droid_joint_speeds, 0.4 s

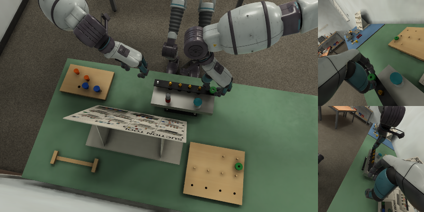R joints 141 66 -96 119 118 -61 -31, 610 -184 956, 0 0 -100, 17 99 0, 40, tips 22 28 153, 34 89 154, 9 88 155. L joints -21 147 61 122 94 -102 156, 624 156 922, 0 0 -100, -24 -97 0, 21, tips 22 -36 153, 34 -77 154, 9 -77 154. Torso joints 278. Base. Camera 1052 36 1772, -35 -10 -93, -19 98 -3

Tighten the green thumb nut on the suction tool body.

[0.00, 0.00, 0.00, 0.00, 0.00, 0.00, 0.00, 0.66, 0.000, 0.000, 0.000, 0.000, 0.000, 0.000, 0.000, 0.000, 0.000, 0.02, -0.04, -0.01, 0.08, -0.14, 0.07, -0.20, 0.95, 0.000, 0.000, 0.000, 0.000, 0.000, 0.000, 0.000, 0.000, 0.000, 0.000, 0.000, 0.000, 0.000]
